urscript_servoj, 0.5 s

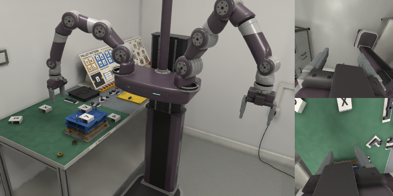R joints 68 43 20 96 -1 21 22, 211 -560 147, 0 -2 -100, -100 -2 0, 68. L joints 72 24 -2 118 0 41 -72, 173 528 324, 0 0 -100, 0 -100 0, 94. Torso joints 848. Base. Camera 1167 547 817, -80 -42 -43, -48 88 4
servoj([1.1809, 0.7454, 0.3495, 1.6688, -0.0216, 0.3611, 0.3864]) # right
rq_move(70) # right
servoj([1.2499, 0.4186, -0.0362, 2.0522, 0.0014, 0.7093, -1.2511]) # left
rq_move(0) # left
set_torso([0.848])
set_base([0.000, 0.000, 0.0000])

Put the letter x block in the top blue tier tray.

servoj([1.3066, 1.1252, 0.1720, 1.1779, -0.0006, 0.6641, 0.2406]) # right
servoj([1.2491, 0.4176, -0.0360, 2.0533, 0.0000, 0.7075, -1.2492]) # left
set_base([0.000, 0.000, 0.0001])
